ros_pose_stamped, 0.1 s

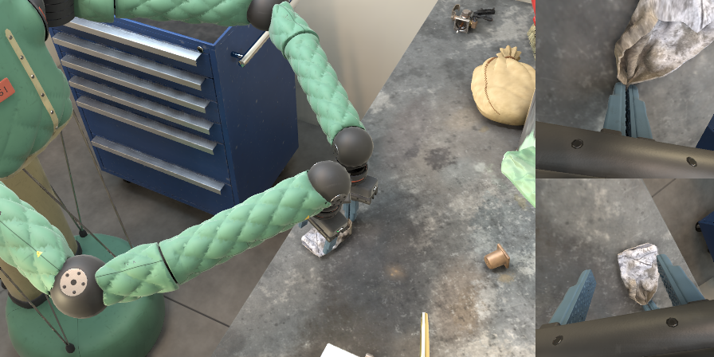R 888 62 109, -18 7 -98, -91 37 19, 70. L 905 213 19, 5 -11 -99, -100 -1 -5, 2. Camera 1302 -731 1310, -37 56 -75, 87 48 -7
right_pose: {position: {x: 0.8878, y: 0.0624, z: 0.1094}, orientation: {x: 0.557, y: -0.825, z: -0.079, w: 0.057}}
right_gripper: {position: 0.0703}
left_pose: {position: {x: 0.9054, y: 0.2135, z: 0.0193}, orientation: {x: 0.707, y: -0.705, z: 0.054, w: 0.022}}
left_gripper: {position: 0.0021}

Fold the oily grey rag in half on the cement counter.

right_pose: {position: {x: 0.8879, y: 0.0623, z: 0.1093}, orientation: {x: 0.557, y: -0.825, z: -0.079, w: 0.057}}
left_pose: {position: {x: 0.9056, y: 0.2140, z: 0.0165}, orientation: {x: 0.708, y: -0.704, z: 0.052, w: 0.023}}
left_gripper: {position: 0.0000}
